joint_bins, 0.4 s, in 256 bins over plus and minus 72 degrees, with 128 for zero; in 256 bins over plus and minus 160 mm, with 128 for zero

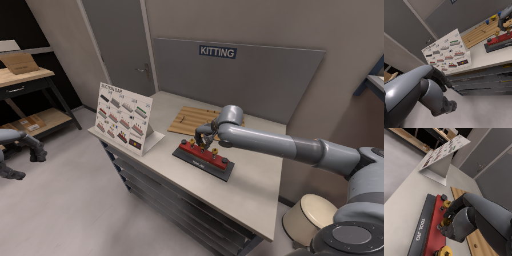R joints 32 75 -39 128 56 -60 39, 545 -204 958, -1 0 -100, 93 37 -1, 19, tips 16 29 123, 25 63 124, 6 65 124, -13 41 57. L joints 75 126 -60 142 105 -51 24, 450 300 1129, 0 0 -100, -96 29 0, 32, tips 17 -22 124, 26 -71 124, 6 -71 124, -13 -40 67. Torso joints 645. Base. Head -17 38. Camera 132 -26 1412, 75 -23 -62, -29 -96 0

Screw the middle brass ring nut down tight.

140 100 115 124 92 63 210 12 126 120 130 129 132 129 128 132 129 128 129 127 128 128 128 128 128 128 128 85 128 128 128 128 128 128 128 128 128 128 128 128 128 128 128 128 128 128
